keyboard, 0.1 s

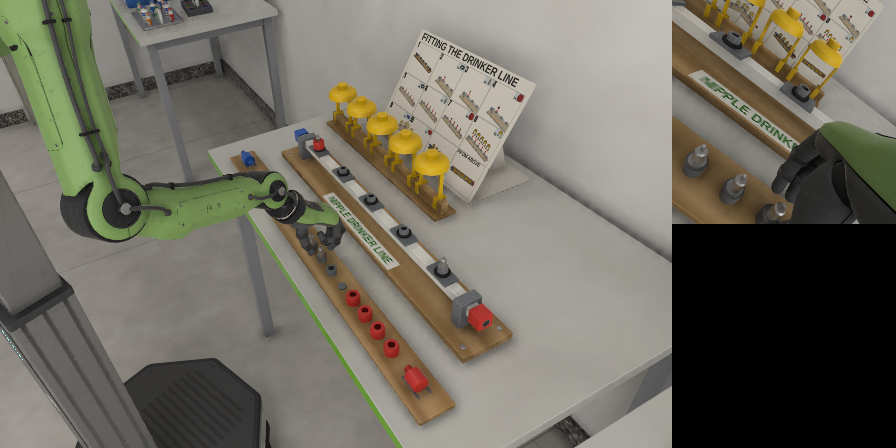R -82 737 833, 0 100 0, 86 1 50, 25, tips 15 27 124, 24 67 126, 6 67 125, -10 40 66. Base. Camera 786, -4 63 77, 100 7 0

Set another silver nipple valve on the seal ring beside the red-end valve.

> f2
